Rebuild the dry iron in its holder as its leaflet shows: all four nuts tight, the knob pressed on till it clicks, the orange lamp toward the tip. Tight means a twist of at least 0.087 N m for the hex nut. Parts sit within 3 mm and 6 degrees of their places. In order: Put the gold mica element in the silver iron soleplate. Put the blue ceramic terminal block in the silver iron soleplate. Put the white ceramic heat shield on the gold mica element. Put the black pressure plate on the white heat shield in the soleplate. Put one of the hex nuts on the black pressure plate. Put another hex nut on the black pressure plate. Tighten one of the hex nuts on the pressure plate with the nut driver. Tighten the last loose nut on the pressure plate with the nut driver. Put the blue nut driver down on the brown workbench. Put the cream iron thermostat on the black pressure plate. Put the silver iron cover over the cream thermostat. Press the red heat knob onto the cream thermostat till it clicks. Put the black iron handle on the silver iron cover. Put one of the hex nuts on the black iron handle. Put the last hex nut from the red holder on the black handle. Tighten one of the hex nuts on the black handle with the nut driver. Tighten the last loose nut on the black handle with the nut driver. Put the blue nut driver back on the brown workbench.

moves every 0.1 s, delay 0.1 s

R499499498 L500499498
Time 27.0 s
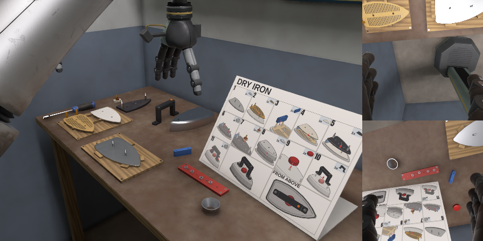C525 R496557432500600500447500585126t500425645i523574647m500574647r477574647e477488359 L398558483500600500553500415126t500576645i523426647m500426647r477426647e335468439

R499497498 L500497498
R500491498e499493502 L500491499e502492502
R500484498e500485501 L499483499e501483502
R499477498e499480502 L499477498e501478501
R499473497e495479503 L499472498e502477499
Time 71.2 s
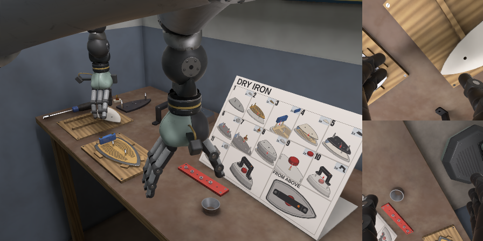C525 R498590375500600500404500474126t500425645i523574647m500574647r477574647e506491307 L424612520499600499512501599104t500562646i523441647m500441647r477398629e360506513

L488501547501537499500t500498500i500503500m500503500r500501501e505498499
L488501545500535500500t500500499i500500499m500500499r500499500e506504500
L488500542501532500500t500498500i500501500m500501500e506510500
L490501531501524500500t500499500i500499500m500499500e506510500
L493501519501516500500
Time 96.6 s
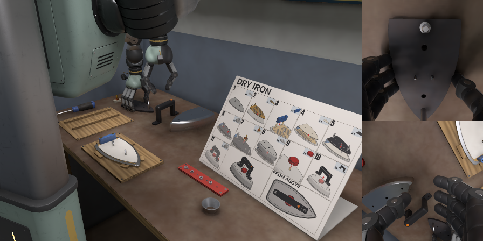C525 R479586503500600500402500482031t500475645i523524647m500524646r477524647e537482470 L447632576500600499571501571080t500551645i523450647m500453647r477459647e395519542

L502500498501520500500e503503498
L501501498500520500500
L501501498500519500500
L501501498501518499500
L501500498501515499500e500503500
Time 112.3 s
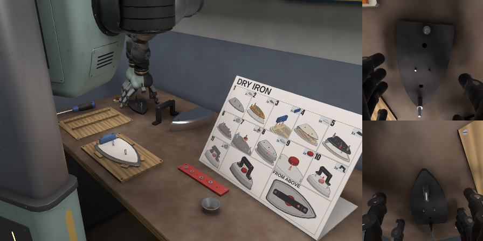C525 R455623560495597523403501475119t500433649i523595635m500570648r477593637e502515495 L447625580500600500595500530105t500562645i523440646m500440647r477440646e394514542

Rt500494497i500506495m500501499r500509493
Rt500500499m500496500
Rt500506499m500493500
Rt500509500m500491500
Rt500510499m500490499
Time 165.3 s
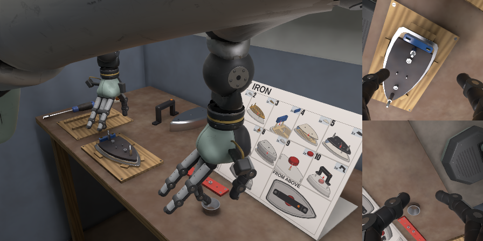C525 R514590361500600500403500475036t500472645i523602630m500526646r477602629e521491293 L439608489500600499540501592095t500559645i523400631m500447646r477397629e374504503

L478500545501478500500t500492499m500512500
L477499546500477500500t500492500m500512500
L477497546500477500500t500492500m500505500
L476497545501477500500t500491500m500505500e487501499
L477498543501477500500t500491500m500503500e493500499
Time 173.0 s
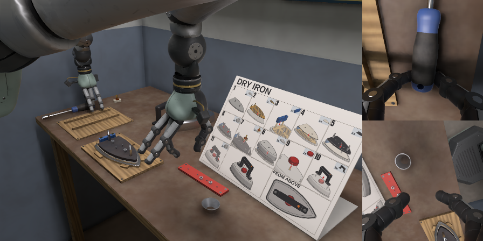C525 R500590403500600500410500457036t500472645i523602630m500526646r477602629e519490337 L393631575504600495444507583023t500522645i523409638m500482646r477409638e365529513

L499495498501500501500
L500494498502500501500
L500493498503500501500
L499492497503500502500
L499490498502500502500
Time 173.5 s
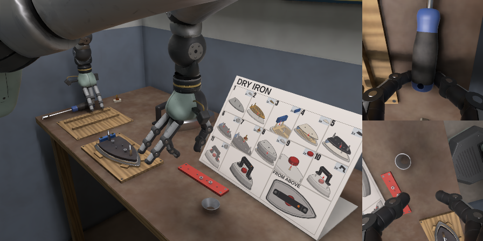C525 R500590403500600500410500457036t500472645i523602630m500526646r477602629e519490337 L393629575502600497444504583023t500522645i523409638m500482646r477409638e362526514

L499488498502500502500
L499485498
L500481498
L500477498
L499472498
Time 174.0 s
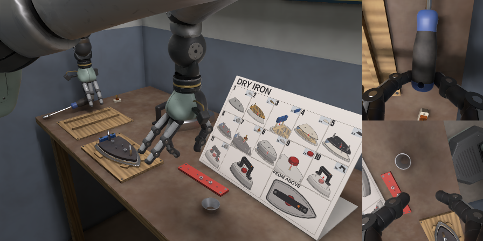C525 R500590403500600500410500457036t500472645i523602630m500526646r477602629e519490337 L393623574500600500444500583023t500522645i523409638m500482646r477409638e357520515

L494468495
L487465491t500496499i500502501m500505499r500502501
L481465486i500503502m500506499r500503502e467474501
L477466482t500495499i500504503m500507498r500504503
L473467479t500495498i500504503r500505503
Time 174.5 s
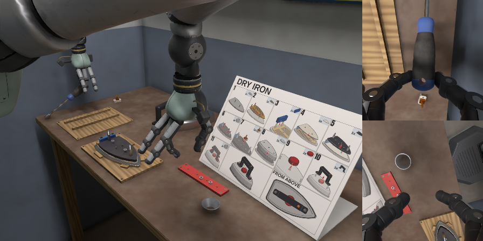C525 R500590403500600500410500457036t500472645i523602630m500526646r477602629e519490337 L388606571500600501444499583022t500522645i523410638m500482646r477410639e344508517

L470469478t500494498i500506504m500508497r500507504
L468473478i500507504m500509497r500507504
L467477478r500506503e462486488
L467481478i500504502r500505502e465489487
L469485478e466496486
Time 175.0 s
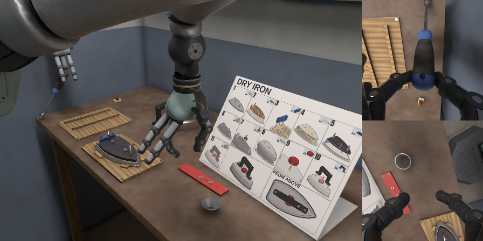C525 R500589403500600500410500457036t500472645i523602630m500526646r477602629e519490338 L372590560500600501444499583021t500521644i523418643m500483646r477419644e320499512

L471489479i500503501
L473492480
L476495482
L479497485t500496499i500499499m500505498r500498499e481502489
L483497487i500497498m500507498r500496499e485497490
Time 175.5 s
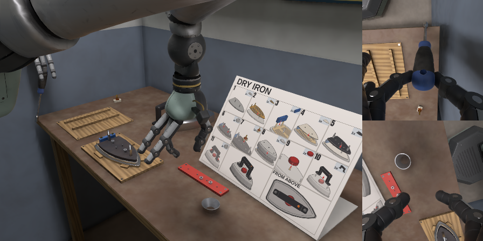C525 R500589403500600500410500457036t500472645i523602630m500526646r477602629e519490338 L356585550500600501444500583021t500521644i523422645m500483646r477422645e301501504

L487497489t500495499i500497499r500497499e488499492
L492499492t500494498i500499500m500509497r500499500e494500496
Li500501501r500502501e499498499
L499499499i500503501r500503501
Lt500494499
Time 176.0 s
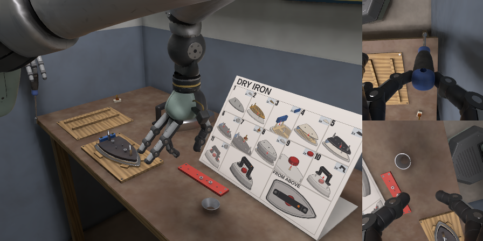C525 R500589403500600500410500457036t500472645i523602630m500526646r477602629e519490338 L350585546500600500444500583021t500521644i523420644m500483646r477419644e295501500

hold
hold
hold
hold
L501499500
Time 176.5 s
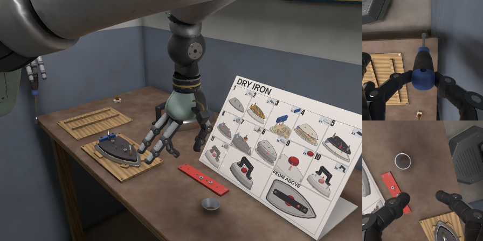C525 R500589403500600500410500457036t500472645i523602630m500526646r477602629e519490338 L350585546500600500444500583021t500521645i523422645m500483646r477422645e295501500

hold
L501498499
hold
hold
L500493498e501495500
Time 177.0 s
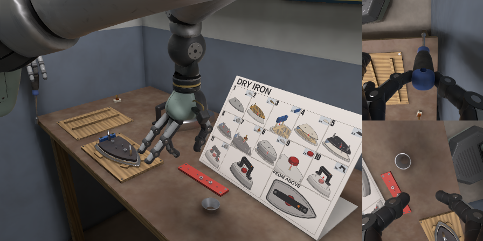C525 R500589403500600500410500457036t500472645i523602630m500526646r477602629e519490338 L351585546500600500444500583021t500521645i523422645m500483646r477422645e296500501

L500488498e503489500
L501486499e502486499
L501486500e504487500
L506489504e510487504
L511493509e516487508
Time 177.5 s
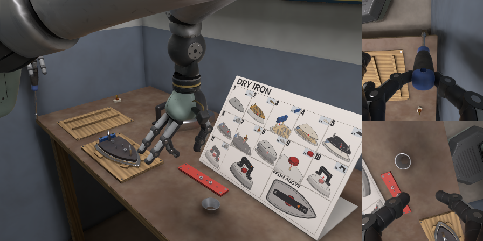C525 R500590403500600500410500457036t500472645i523602630m500526646r477602629e519490338 L351579546500600500444500583021t500521645i523422645m500483646r477422645e296496500

L515496513e521486510
L517498515
L517498514
L515500511
L509503506
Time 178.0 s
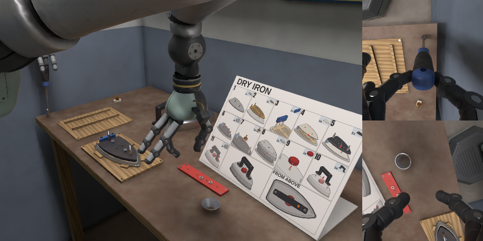C525 R500590403500600500410500457036t500472645i523602630m500526646r477602629e519490338 L360578554500600500444500583021t500521645i523422645m500483646r477422645e307490505

L503505502
L500503500
L500500499
hold
hold
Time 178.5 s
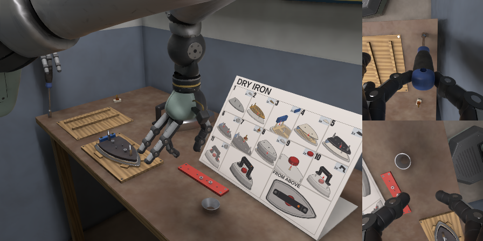C525 R500589403500600500410500457036t500472645i523602630m500526646r477602629e519490338 L362580556500600500444500583021t500521645i523422645m500483646r477422645e310489506

L500501499
L500503499
L499503499
L499502498
L497501496
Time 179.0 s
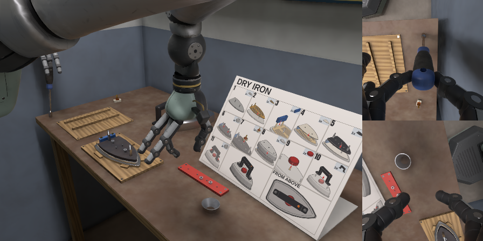C525 R500590403500600500410500457036t500472645i523602630m500526646r477602629e519490338 L362582556500600500444500583021t500521645i523422645m500483646r477422645e311490507

L494500495
L491499493
L490498492
L490499492
L490499493
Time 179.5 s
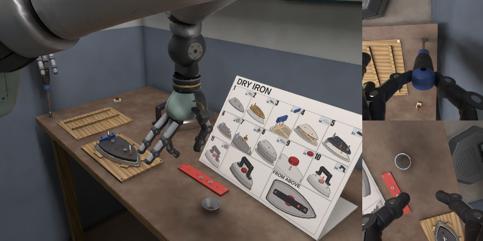C525 R500590403500600500410500457036t500472645i523602630m500526646r477602629e519490338 L358582553500600500444500583021t500521645i523422645m500483646r477422645e306491505

L491499493
L493500493
L495500496
hold
hold
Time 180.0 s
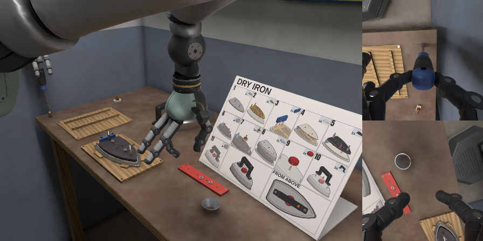C525 R500589403500600500410500457036t500472645i523602630m500526646r477602629e519490338 L354582551500600500444500583020t500521645i523422645m500483646r477422645e302494503

hold
L501500499
L502500500
L502500500
L502500500
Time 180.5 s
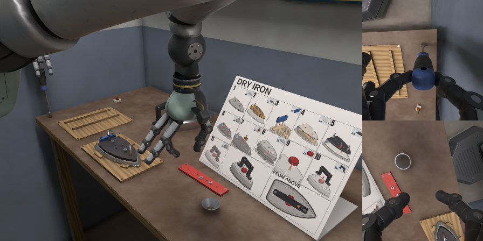C525 R500590403500600500410500457036t500472645i523602630m500526646r477602629e519490338 L355582551500600500444500583020t500521645i523422645m500483646r477422645e302493503

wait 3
Lt500497499m500504499
Lt500499500m500501500
Lt500501500m500499500
Lt500501500
Lt500502500m500499500
Li500498499m500498500r500498499
Lt500502500
Lt500502500m500498500
L500501499t500501500
L499503499
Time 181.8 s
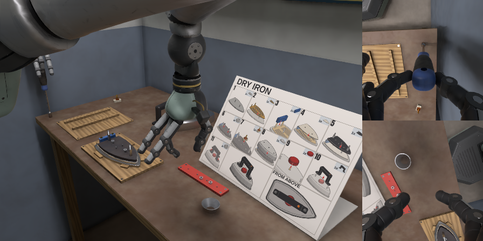C525 R500589403500600500410500457036t500472645i523602630m500526646r477602629e519490338 L356582551500600500444500583027t500524645i523421644m500480646r477421644e303493504

L499505499
L500507499
L500507499m500501500
hold
Lm500502500
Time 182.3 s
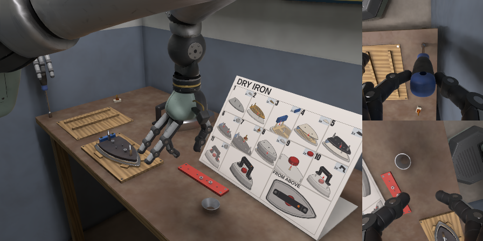C525 R500589403500600500410500457036t500472645i523602630m500526646r477602629e519490338 L356585551500600500444500583030t500525645i523420644m500478646r477420644e303494504

Lt500496499i500477486m500506499r500477485
Lt500489497i500482490m500515495r500482489
Lt500486495i500494497m500518493r500494497
Lt500487496i500506504r500507504
Lt500487496m500518494r500507504
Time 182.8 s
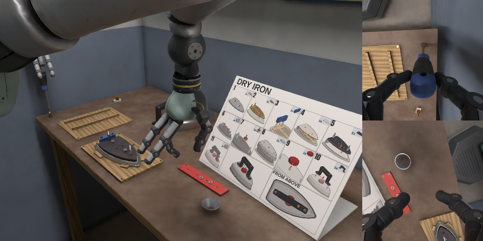C525 R500590403500600500410500457036t500472645i523602630m500526646r477602629e519490338 L356585551500600500444500583027t500524645i523404635m500479646r477404635e303494504

Li500507504r500507504
Li500507504r500506504
Li500507504r500505503
R500495499e500496502 L500495499i500507504r500506503e501496501
R500489499e500489502 L500488499r500507503e501489501
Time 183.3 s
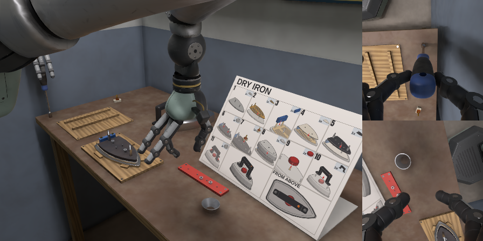C525 R500589403500600500410500457036t500472645i523602630m500526646r477602629e519490338 L356585551500600500444500583027t500523645i523415642m500479646r477415642e303494504

R499482499e500482502 L500481499e501482501
R499476498e500478501 L499475498e501478500
R500473498e500477500 L499472498t500485495i500501500m500523491e501476500
R500475499e500477501 L500473498t500483494m500526489e502476501
R500477499e500478502 L501476499t500482493i500501500m500528488e502477501
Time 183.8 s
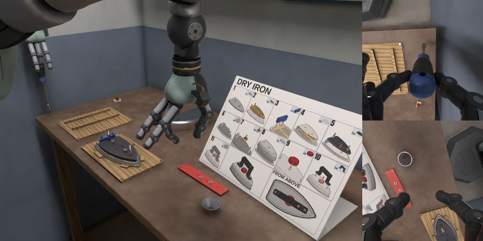C525 R500579403500600500410500457036t500472645i523602630m500526646r477602629e519481337 L355575551500600500444500583026t500523645i523420645m500479646r477422644e303485504

R500479499e500479502 L500478499t500480492i500501500m500530486e502479501
R500481499e500480502 L500480499t500479492m500531485e502480501
R500483498e501481502 L500481499t500477490m500535482e502481501
R500480498e501480502 L500479499t500476489m500536481e502479501
R500479498e501478502 L499478498t500475489m500538480e502477501
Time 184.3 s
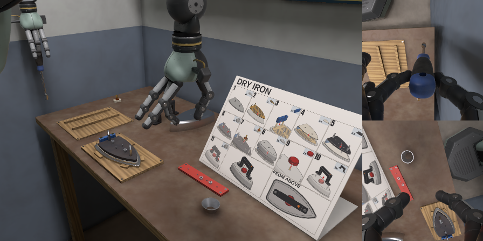C525 R500568403500600500410500457036t500472645i523602630m500526646r477602629e519470337 L356563551500600500444500583026t500523645i523422645m500479646r477422644e303474504

R499483498e501479504 L500482498e502477501
R499490499e501487504 L500490499e503486502
R500496500 Le502495501
hold
hold
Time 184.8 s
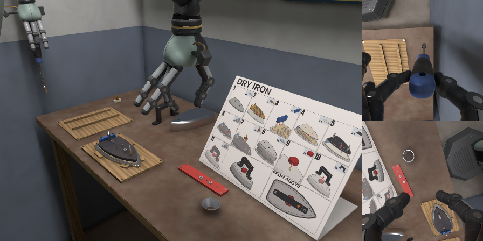C525 R500561403500600500410500457036t500472645i523602630m500526646r477602629e519462338 L355557551500600500444500583025t500522644i523422645m500479646r477422644e303466504

L500497498
hold
L503498495500499500500
L512499489501498500500
L523499482501496501500
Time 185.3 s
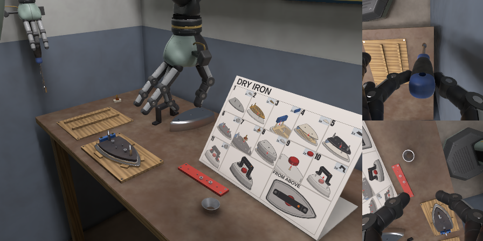C525 R500561403500600500410500457036t500472645i523602630m500526646r477602629e519462338 L356557551500600500444500583025t500522644i523422645m500479646r477422644e303466504

L533500474500494502500
L540501469501493503500e527488511
L543501467501493503500e533487512
L544500467501493502500e537490512
L543501466501492502500e539491511
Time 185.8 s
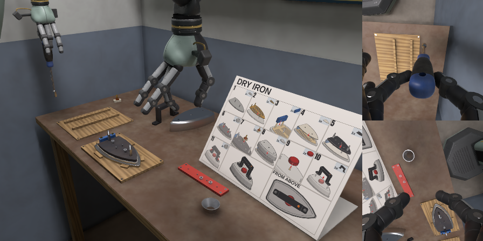C525 R500561403500600500410500457036t500472645i523602630m500526646r477602629e519462338 L374557537495600502435496576025t500522644i523422645m500479646r477422645e314462508

L541501467501492502500e542492510
L542502467501492502500e546494509
L542502467501492502500e548494506
L541501466501493502500e550494503
L540500466501493502500e549497501
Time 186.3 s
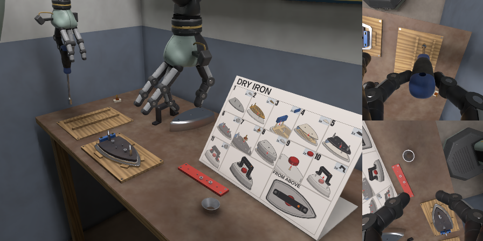C525 R500561403500600500410500457036t500472645i523602630m500526646r477602629e519462338 L397559519490599503425491565025t500522644i523422645m500479646r477422645e337457512

L541502466501492502500e551500499
L542503467501492501500e553501495
L543502467501493501500e558493487
L542501467502493502500e557492483
L542500467502492502500e555500481
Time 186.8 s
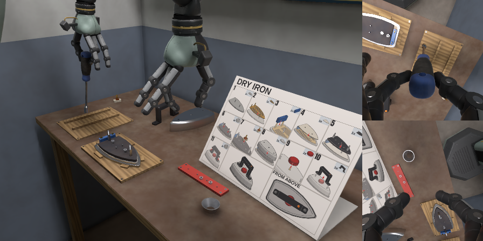C525 R500561403500600500410500457036t500472645i523602630m500526646r477602629e519462338 L420561501486599504417486554025t500522644i523422645m500479646r477422645e366455510

L543501466502492502500e553505479
L543502467502493502500e554500472
L541502468502493502500e551500468
L540502469502492502500e547506467
L533508474502494501500
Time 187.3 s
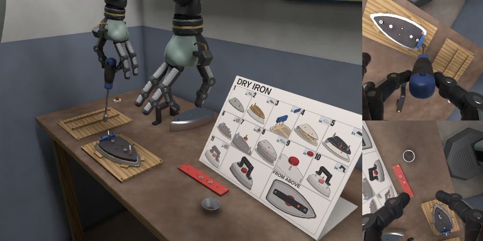C525 R500561403500600500410500457036t500472645i523602630m500526646r477602629e519462338 L444562482480598506411480541025t500522644i523422645m500479646r477422645e395455495

L519518484501497500500
L506525493
L499524499
L498516501
R498499499 L498507500
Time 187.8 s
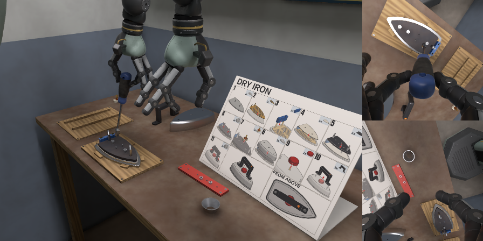C525 R500561403500600500410500457036t500472645i523602630m500526646r477602629e519462338 L454572474478597506409478535025t500522644i523422645m500479646r477422645e407464487

hold
hold
hold
hold
hold
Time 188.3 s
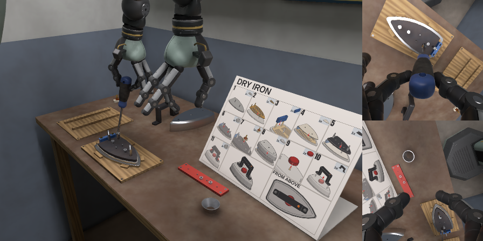C525 R500561403500600500410500457036t500472645i523602630m500526646r477602629e519462337 L454574474479598506409478535025t500522644i523422645m500479646r477422645e408465487

L497499501
L497499501
hold
hold
L494502499500502500500
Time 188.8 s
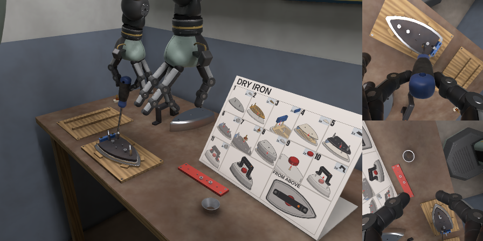C525 R500561403500600500410500457036t500472645i523602630m500526646r477602629e519462338 L454574475479598506409478535025t500522644i523422645m500479646r477422645e407465488

L490504499500503500500
L490504500500502500500
L492503501500501500500
L494502500
L497501499
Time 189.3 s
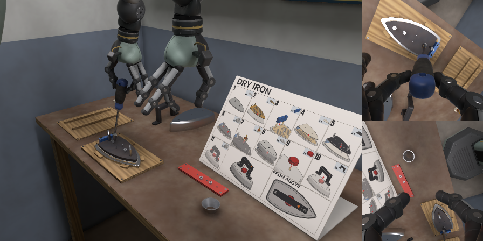C525 R500561403500600500410500457036t500472645i523602630m500526646r477602629e519462338 L451576475479598507410478538025t500522644i523422645m500479646r477422645e406466490

L499501499
L499501500500499500500
L497500500501494500500m500538479
L495500501502492499500
L495500501499504500500e500497499
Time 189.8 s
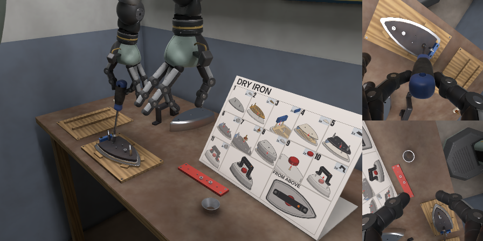C525 R500561403500600500410500457036t500472645i523602630m500526646r477602629e519462338 L450577475479597507409478534025t500522644i523422645m500479646r477422645e406467490

L494500501496515501500
L495500501499503500500
L495500500503487499500
L497499500502492500500
L497499500499505501500
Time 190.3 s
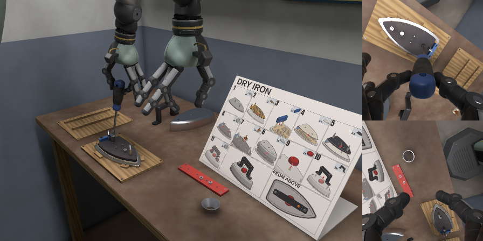C525 R500561403500600500410500457036t500472645i523602630m500526646r477602629e519462338 L449577475479598507408478533025t500522644i523422645m500479646r477422645e404466491

L498499500499507501500
hold
hold
hold
L498499500502493500500
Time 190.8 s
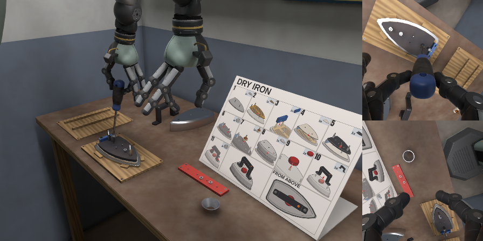C525 R500561403500600500410500457036t500472645i523602630m500526646r477602629e519462337 L448577475479597507410478538025t500522644i523422645m500479646r477422645e405466491

L497499500502490499500
L493499501498504498500
L489498503495518496500e484492512
L485498504497507493500e476493518
L483498504499489491500e470499522
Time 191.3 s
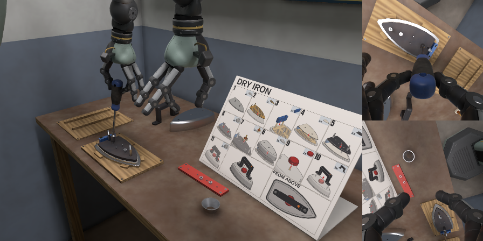C525 R500561403500600500410500457036t500472645i523602630m500526646r477602629e519462338 L447577476483598506412482543025t500522644i523422645m500479646r477422645e401465494

L483498505498491491500e468499521
L484498505497502492500
L486499504497504493500
L488499503498502494500
L492499501499500496500
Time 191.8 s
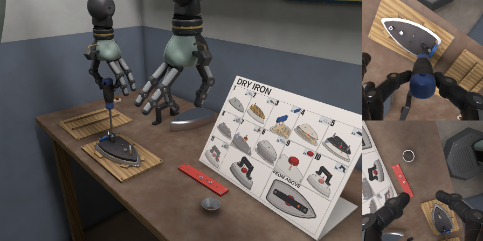C525 R500561403500600500410500457036t500472645i523602630m500526646r477602629e519462337 L439576479498600500408498538025t500522644i523422645m500479646r477422645e384463505

hold
hold
hold
hold
hold
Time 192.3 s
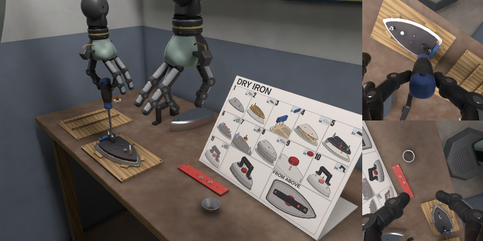C525 R500561403500600500410500457036t500472645i523602630m500526646r477602629e519462337 L438576479502600499408502538025t500522644i523422645m500479646r477422645e380464507

L499499499
hold
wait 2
L498500500500523500500
L498500501499545500500e504491496
L498499501499552500500
